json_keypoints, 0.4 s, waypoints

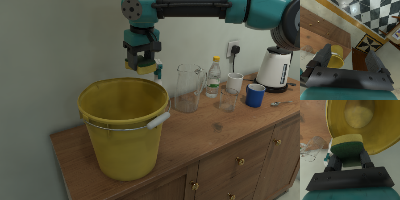R 746 -445 352, 8 -9 -99, 71 70 0, 47. L 448 -36 564, 0 0 -100, 49 87 0, 94. Camera 581 243 621, 17 -85 -49, -98 -19 -1
{"right": {"points": [735.8, -434.6, 471.3, 722.0, -468.9, 352.3, 769.4, -421.9, 352.0]}, "left": {"points": [447.4, -36.2, 684.1, 475.6, 13.5, 564.1, 419.5, -85.8, 564.1]}}

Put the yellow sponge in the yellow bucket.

{"right": {"points": [780.5, -407.6, 420.8, 760.4, -433.6, 300.9, 806.1, -388.5, 300.7]}, "left": {"points": [447.3, -36.3, 684.1, 475.4, 13.3, 564.1, 419.3, -86.0, 564.1]}}
